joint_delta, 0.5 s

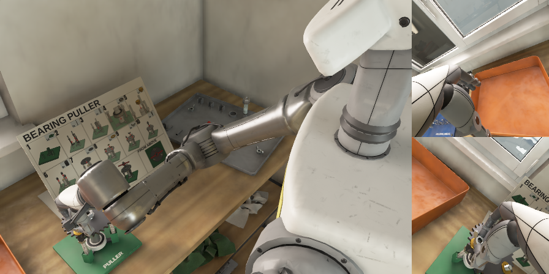R joints 50 13 -63 107 13 -108 88, 581 57 149, 2 2 -100, 98 -19 2, 5, tips 17 36 122, 18 67 124, 7 48 69, -11 46 61. L joints 35 63 -12 127 53 -100 51, 596 376 341, 0 0 -100, -99 -11 0, 104, tips 9 10 133, 25 -112 135, 6 -113 135, -11 -113 131. Torso joints 781. Base. Camera 88 408 854, 33 -70 -63, -91 -42 0

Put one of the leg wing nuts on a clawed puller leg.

R507509519530514478482514t499490500i499508500m500499505r500498506 L500500500501500500500500 B500500500
